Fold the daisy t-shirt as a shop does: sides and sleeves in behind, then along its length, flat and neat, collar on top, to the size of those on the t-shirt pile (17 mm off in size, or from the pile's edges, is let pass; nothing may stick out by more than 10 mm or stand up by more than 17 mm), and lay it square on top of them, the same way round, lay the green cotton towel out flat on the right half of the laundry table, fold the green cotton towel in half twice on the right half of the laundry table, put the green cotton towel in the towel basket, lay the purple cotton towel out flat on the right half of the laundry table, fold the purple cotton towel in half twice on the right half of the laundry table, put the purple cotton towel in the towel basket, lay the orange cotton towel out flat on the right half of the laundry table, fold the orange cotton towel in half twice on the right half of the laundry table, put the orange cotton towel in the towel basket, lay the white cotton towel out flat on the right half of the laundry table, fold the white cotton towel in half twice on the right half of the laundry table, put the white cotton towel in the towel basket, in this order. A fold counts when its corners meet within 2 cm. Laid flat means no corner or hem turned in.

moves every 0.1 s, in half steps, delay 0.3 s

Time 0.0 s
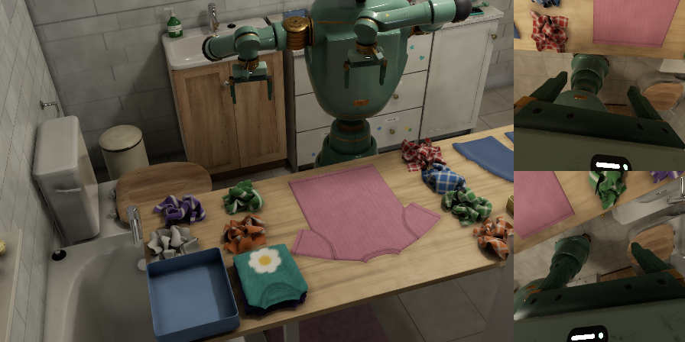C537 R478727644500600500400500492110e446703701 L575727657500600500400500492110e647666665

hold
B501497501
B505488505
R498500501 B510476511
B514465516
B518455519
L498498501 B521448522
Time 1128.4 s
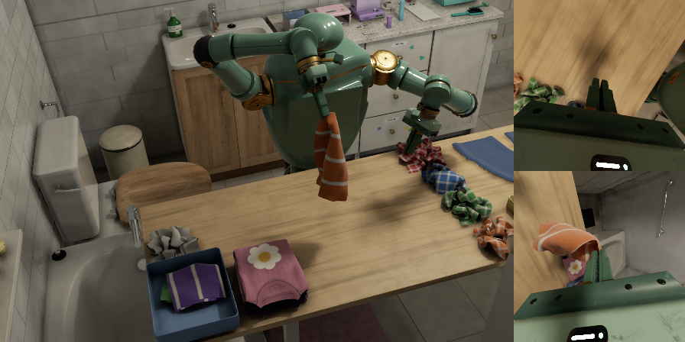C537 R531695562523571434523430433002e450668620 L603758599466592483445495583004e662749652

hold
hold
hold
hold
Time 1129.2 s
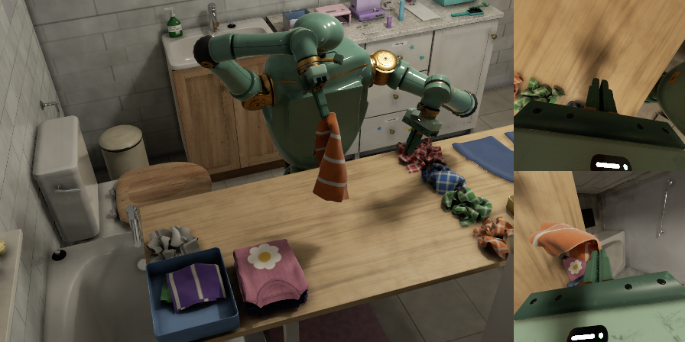C537 R531695562523571434523430433002e450668620 L603758599466592483445495583004e662749652

hold
hold
hold
hold
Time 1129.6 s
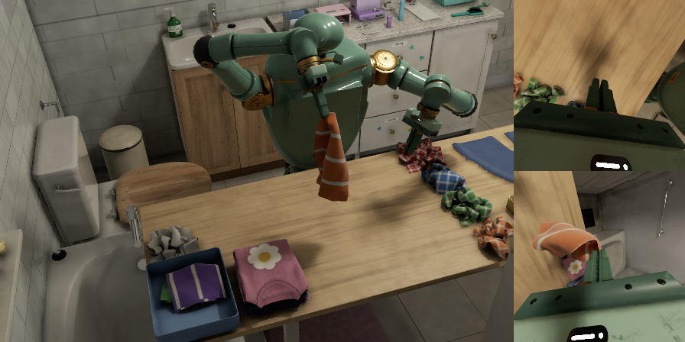C537 R531695562523571434523430433002e450668620 L603758599466592483445495583004e662749652

hold
hold
hold
hold
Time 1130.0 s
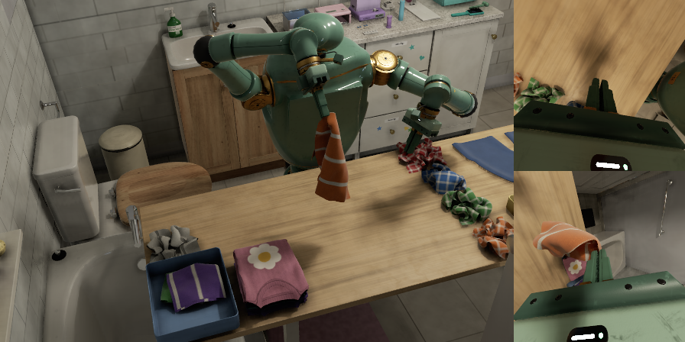C537 R531695562523571434523430433002e450668620 L603758599466592483445495583004e662749652

hold
hold
hold
hold
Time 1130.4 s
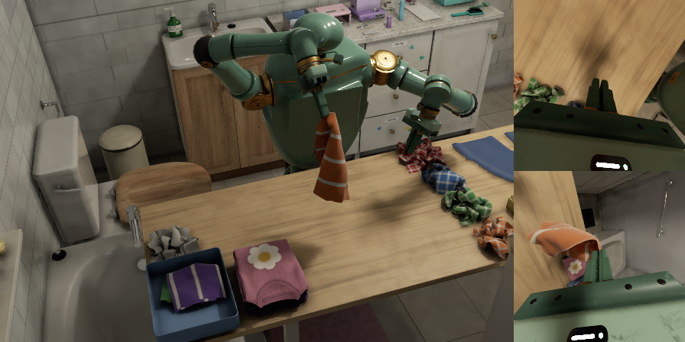C537 R531695562523571434523430433002e450668620 L603758599466592483445495583004e662749652

hold
hold
hold
hold
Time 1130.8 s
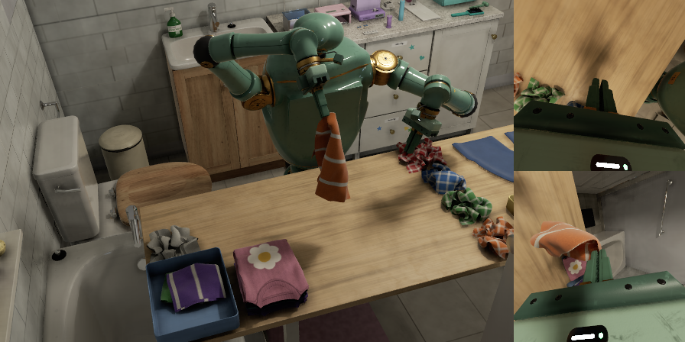C537 R531695562523571434523430433002e450668620 L603758599466592483445495583004e662749652

hold
hold
hold
hold
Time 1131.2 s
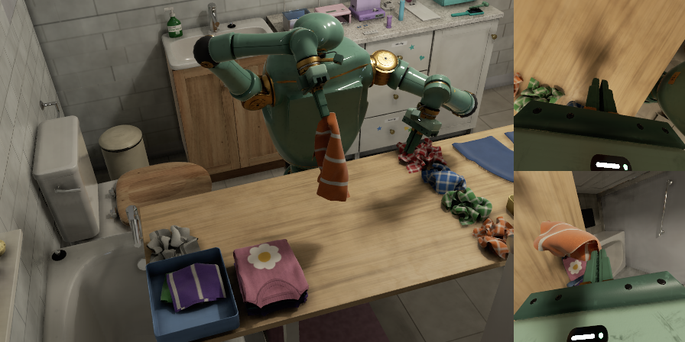C537 R531695562523571434523430433002e450668620 L603758599466592483445495583004e662749652

hold
hold
hold
hold
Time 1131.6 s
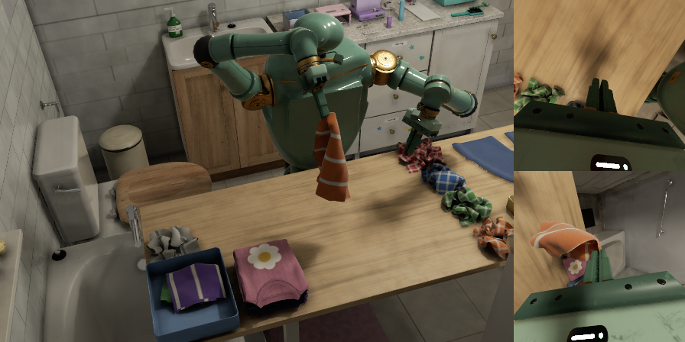C537 R531695562523571434523430433002e450668620 L603758599466592483445495583004e662749652

hold
hold
hold
hold
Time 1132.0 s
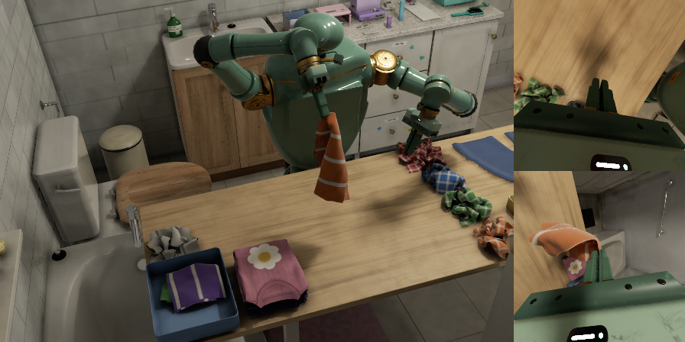C537 R531695562523571434523430433002e450668620 L603758599466592483445495583004e662749652

hold
hold
hold
hold
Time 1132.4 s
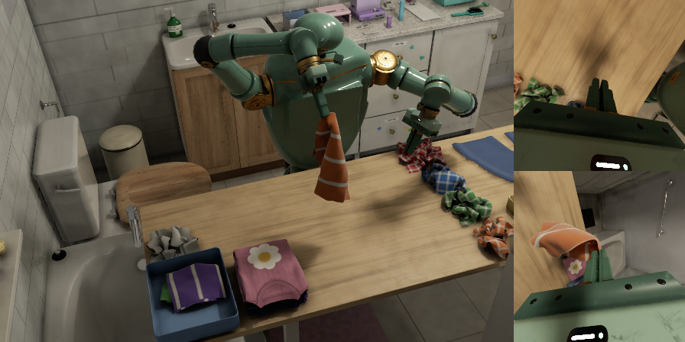C537 R531695562523571434523430433002e450668620 L603758599466592483445495583004e662749652

hold
hold
hold
hold
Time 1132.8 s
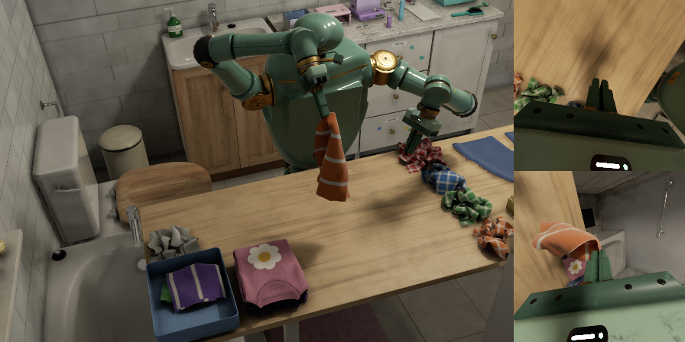C537 R531695562523571434523430433002e450668620 L603758599466592483445495583004e662749652

hold
hold
hold
hold
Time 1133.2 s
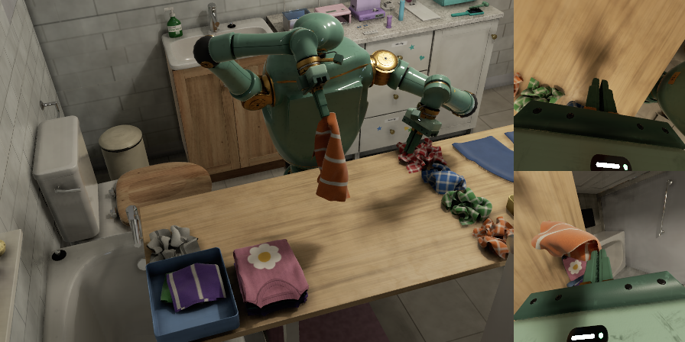C537 R531695562523571434523430433002e450668620 L603758599466592483445495583004e662749652

hold
hold
hold
hold
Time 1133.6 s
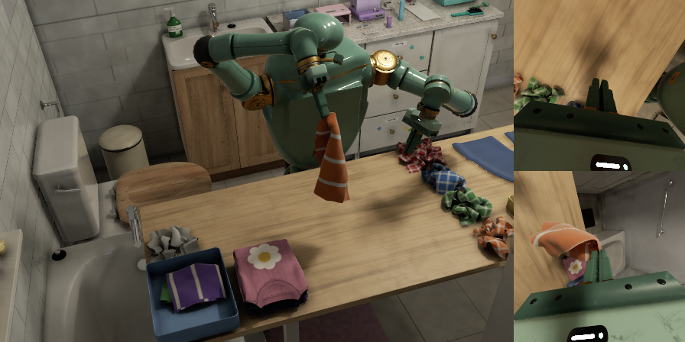C537 R531695562523571434523430433002e450668620 L603758599466592483445495583004e662749652

hold
hold
hold
hold
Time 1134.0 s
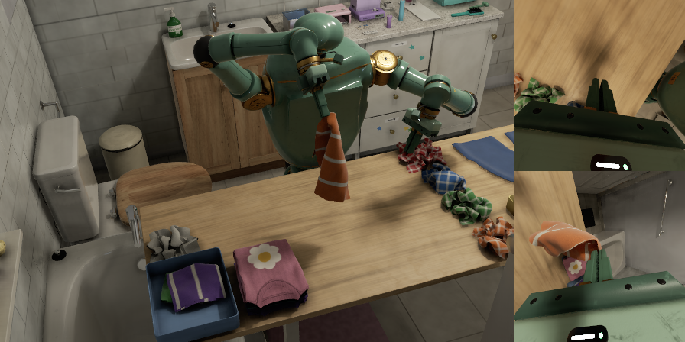C537 R531695562523571434523430433002e450668620 L603758599466592483445495583004e662749652

hold
hold
hold
hold
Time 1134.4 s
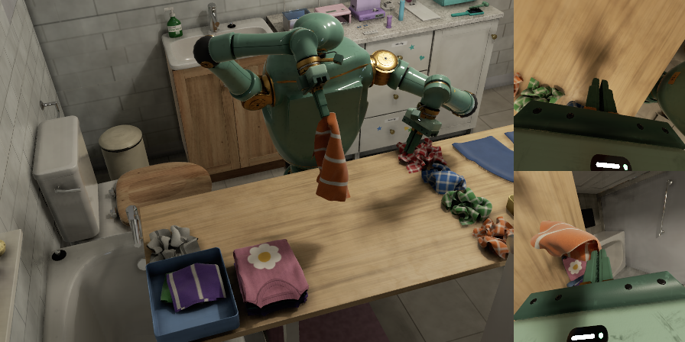C537 R531695562523571434523430433002e450668620 L603758599466592483445495583004e662749652

hold
hold
hold
hold
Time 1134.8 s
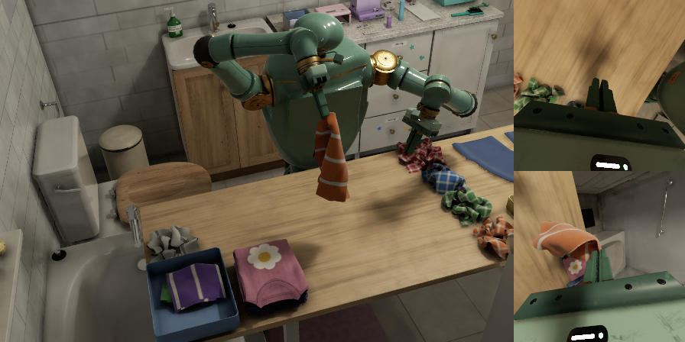C537 R531695562523571434523430433002e450668620 L603758599466592483445495583004e662749652

hold
hold
hold
hold
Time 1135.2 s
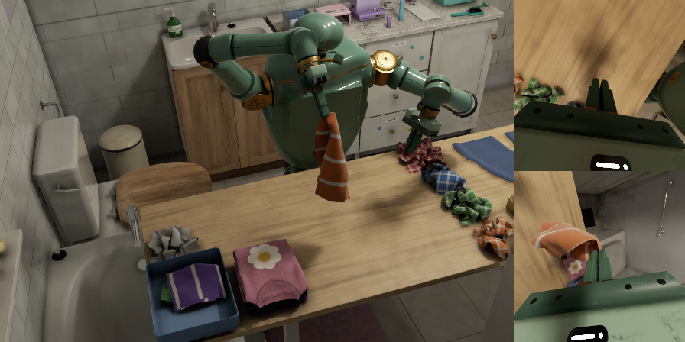C537 R531695562523571434523430433002e450668620 L603758599466592483445495583004e662749652

hold
hold
R493498504500498492500
R486500508501496483500
R475502513503494474500
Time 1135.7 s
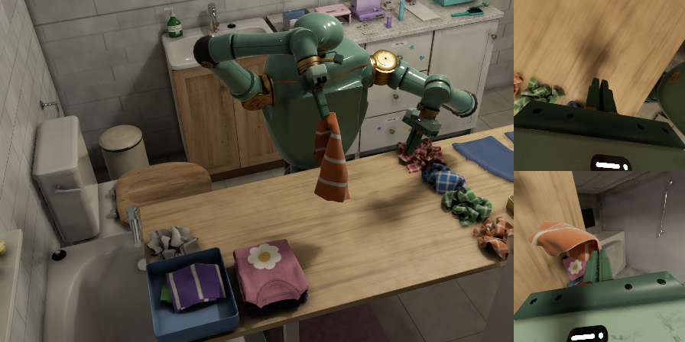C537 R531695562523571434523430433002e450668620 L603758599466592483445495583004e662749652

R469504517506492469500
R469504517505492467500
R471504516505492467500
R471504514505492465500
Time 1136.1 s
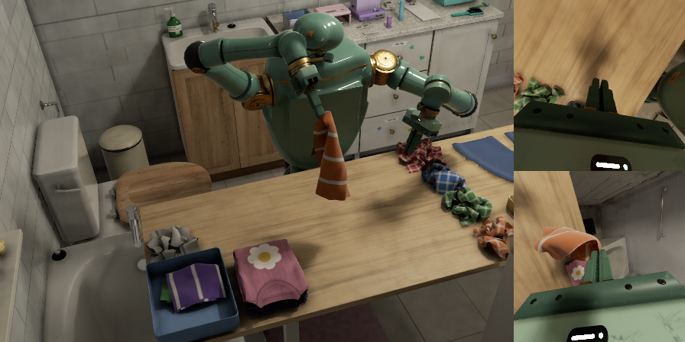C537 R528695564535568436515428432002e443672620 L603758599465592483445495583004e662749652

R469504515507494465500
R467506517507494465500
R466506520505492467500
R467506517505492467500
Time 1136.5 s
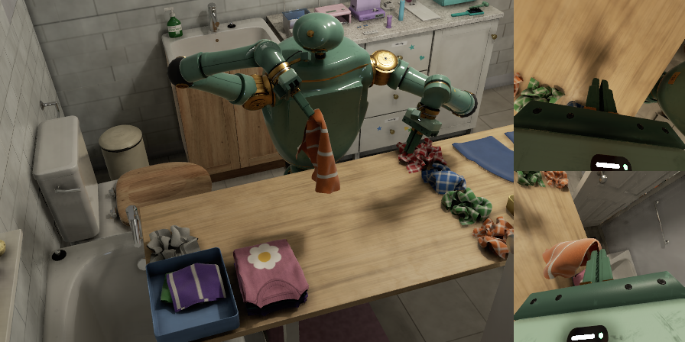C537 R521697567555559440501428430002e428684621 L603758599465592483445495583004e662749652

R469504515507492467500
R469504515507492467500
R469506517505492465500
R469506517505492465500
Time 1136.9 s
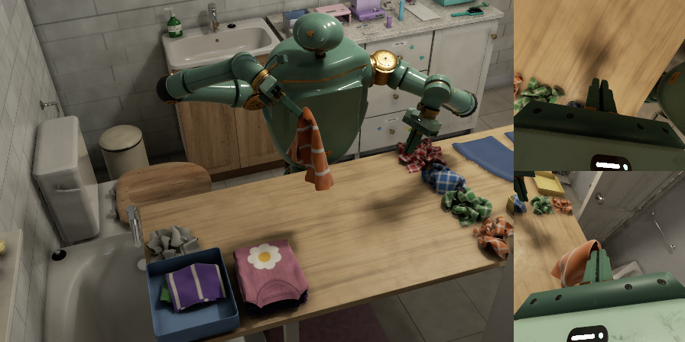C537 R514698571571545446487433427002e416700625 L603758599465592483445495583004e662749652

R469506515505492467500
R469506515505492467500
R469504515505494467500
R475502513505494474500
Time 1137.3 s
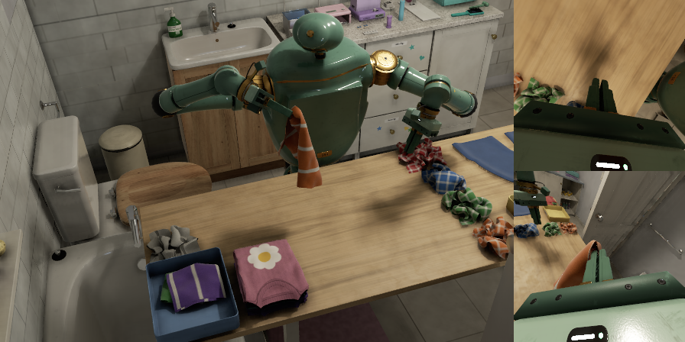C537 R508699574583528452475440424002e408717632 L603758599465592483445495583004e662749652

R482502509503496482500
R491502507502498491500
R499500502
hold
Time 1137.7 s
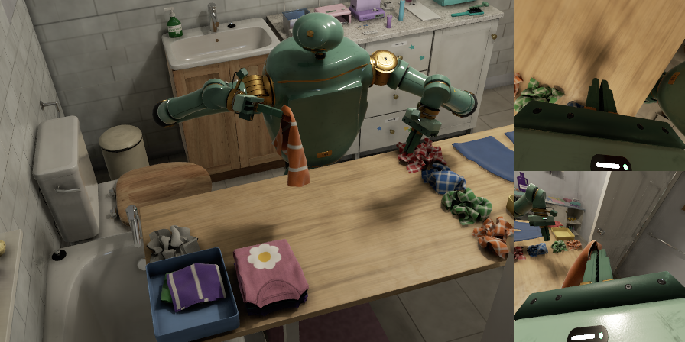C537 R502700577589511456467449420002e405731639 L603758599466592483445495583004e662749652

R500500500500500500500
hold
hold
hold
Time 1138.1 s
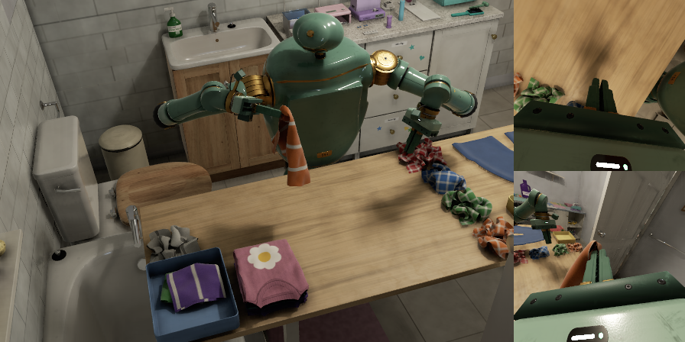C537 R501701577590509457466450420002e404733640 L603758599466592483445495583004e662749652

Re503506495
Re505518488
R501498502
Re506520486
